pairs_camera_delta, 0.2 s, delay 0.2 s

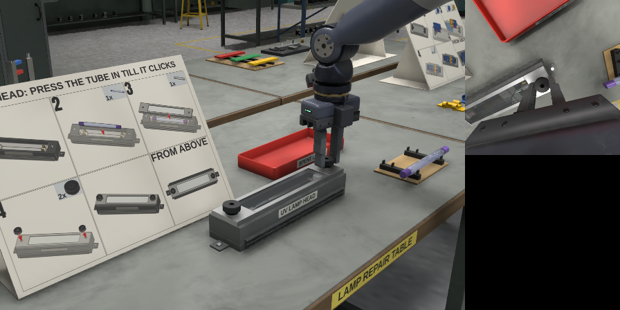R 184 7 1044, 0 93 37, 83 -21 52, 28. Base. Camera 1316, 0 -93 -37

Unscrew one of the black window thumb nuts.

position x=+0 y=-2 z=+1 grip=+12 | base forward=+0 left=+0 turn_left=+0.0
